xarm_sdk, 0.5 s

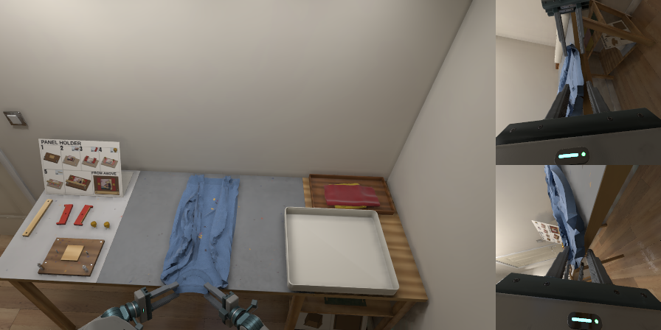R 505 -68 13, 62 74 -27, -41 0 -91, 45. L 503 67 12, 61 -75 -27, -40 0 -91, 42. Base. Camera -80 -245 1349, 71 2 -70, 5 -100 2
right.set_servo_cartesian([505.0, -68.4, 12.5, -106.6, 17.6, -45.0])
right.set_gripper_position(296)
left.set_servo_cartesian([503.3, 67.1, 12.0, -106.5, -17.5, -135.8])
left.set_gripper_position(280)
base.move(0.0, 0.0, 0.0)

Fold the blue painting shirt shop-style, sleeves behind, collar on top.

right.set_servo_cartesian([503.1, -68.0, 12.5, -106.6, 17.7, -45.0])
right.set_gripper_position(279)
left.set_servo_cartesian([505.5, 66.8, 12.3, -106.3, -17.5, -135.8])
base.move(0.1, 0.0, 0.0)
